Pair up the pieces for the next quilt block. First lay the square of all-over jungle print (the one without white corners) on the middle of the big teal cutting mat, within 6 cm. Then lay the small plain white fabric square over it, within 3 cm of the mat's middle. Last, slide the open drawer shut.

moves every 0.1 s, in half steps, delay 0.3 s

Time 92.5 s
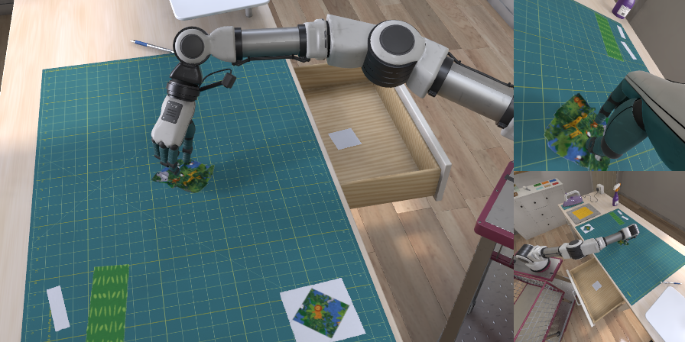C546 R459723473500600500456500410013t515527625i515566625m507544575r490541566e563675497

R504506500
hold
Rt501500500
hold
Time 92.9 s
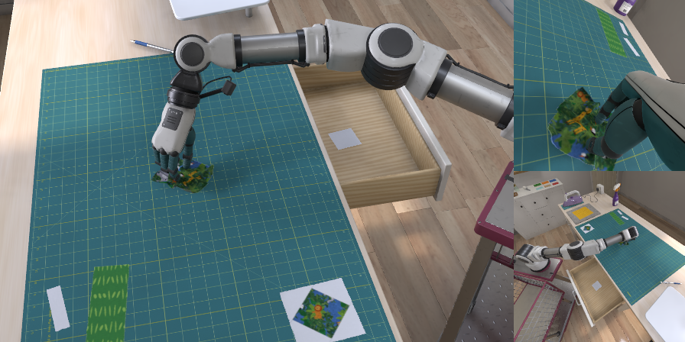C546 R459727473500600500456500410013t514527625i515566625m507544575r490541566e563676498

Ri499501500
Rt501497500i499503500
Ri499504500
Rt502497500
Rt502497500
Rt502494500i499506500
Rt502494500i500507500
Rt501494501i499507501
Rt501495501i500506501
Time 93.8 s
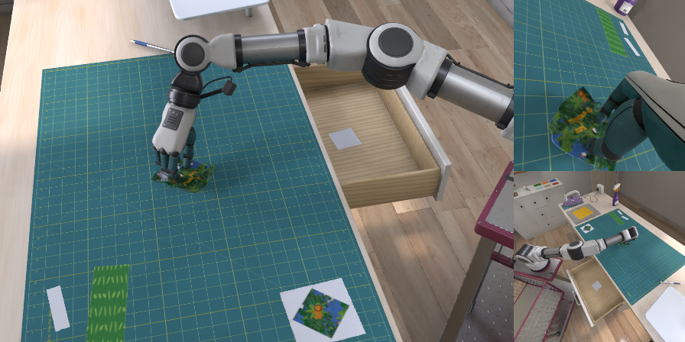C546 R459727473500600500456500410014t515526624i515567625m507544575r490541566e563677498

Rt500503500i501498500m500500499r500500499
Rt500512498i501490498m500500497r500500497
Rt500518496i502483496
Rt501517496i502485496m500500497r500500497
Rt500505499i500496500m500500497r500500497
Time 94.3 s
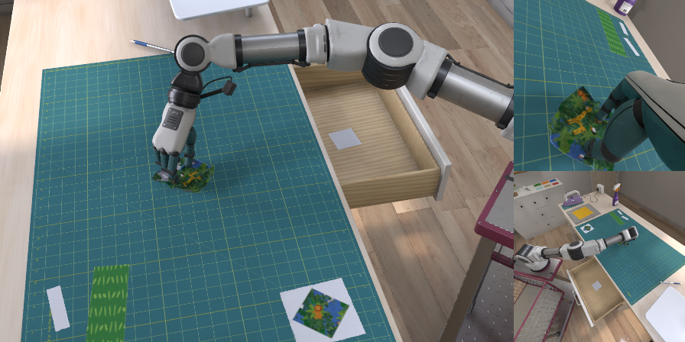C546 R459727473500600500456500410018t516524624i515570625m507544574r490541566e563677498

Rt499492503i498509503m500500497
Rt499480504i498516504m500499503r500500504
Rt499479503i498517503m500500505
Rt499481502i499515502r500500504
